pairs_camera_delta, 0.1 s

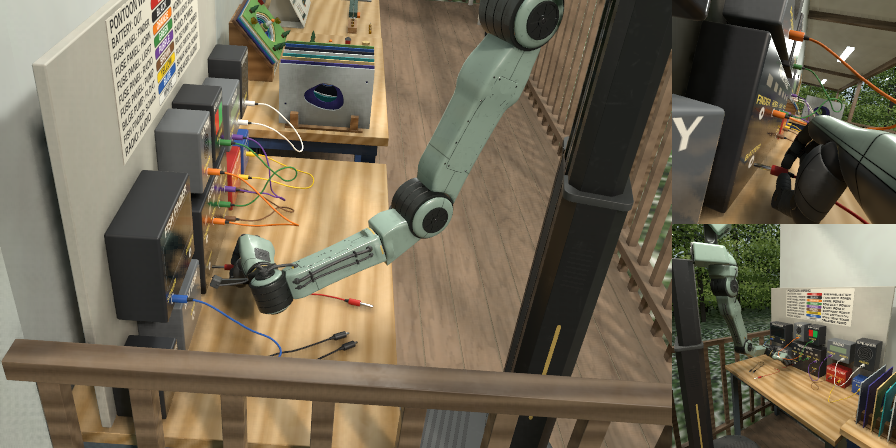R -231 99 1527, -45 37 81, 11 -88 46, 0, tips 22 41 129, 24 67 131, 8 54 77, -14 52 68. Base. Camera 964, 6 -84 -54

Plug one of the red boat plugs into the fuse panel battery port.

position x=-3 y=+0 z=+0 rotation rx=+0.0 ry=-0.1 rz=+0.0 grip=-1 thumb thumb_x=+0 thumb_y=+4 thumb_z=-1 index index_x=+1 index_y=-4 index_z=-2 middle middle_x=+0 middle_y=-1 middle_z=-1 ring ring_x=+0 ring_y=+0 ring_z=+0
